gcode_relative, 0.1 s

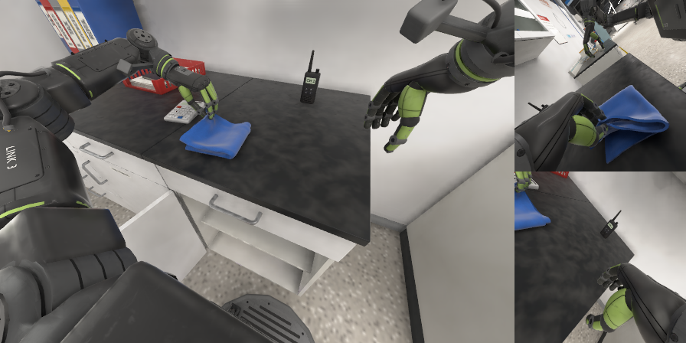R 450 -58 1015, 0 1 -100, 93 38 1, 62, tips 15 8 124, 21 85 126, 4 85 125, -13 86 122, -27 88 109. L 473 378 947, 5 -29 -96, -16 94 -30, 0, tips 18 -42 123, 22 -59 126, 3 -56 125, -13 -51 122, -28 -53 109. Camera 95 35 1195, 64 30 -71, 42 -91 0

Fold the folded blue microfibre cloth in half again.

T2 G91 G1 X-0.6 Y4.3 Z-9.6
